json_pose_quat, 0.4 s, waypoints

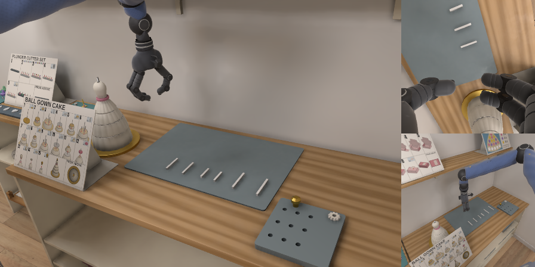R 772 -291 283, 1 1 -100, -92 40 -1, 37, tips 0 -30 158, 15 29 160, -15 29 159. Base. Camera -149 -1113 788, 72 49 -49, 52 -85 -10
{"arm": {"position": [0.772, -0.291, 0.283], "rotation": [0.008, -0.549, 0.836, 0.001], "gripper": 0.037, "thumb": [0.000, -0.030, 0.158], "index": [0.015, 0.029, 0.160], "middle": [-0.015, 0.029, 0.159]}, "base": [0.000, 0.000, 0.000]}

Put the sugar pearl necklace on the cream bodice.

{"arm": {"position": [0.759, -0.440, 0.245], "rotation": [0.004, -0.451, 0.893, -0.001], "gripper": 0.040, "thumb": [0.000, -0.032, 0.158], "index": [0.015, 0.030, 0.160], "middle": [-0.015, 0.031, 0.160]}}
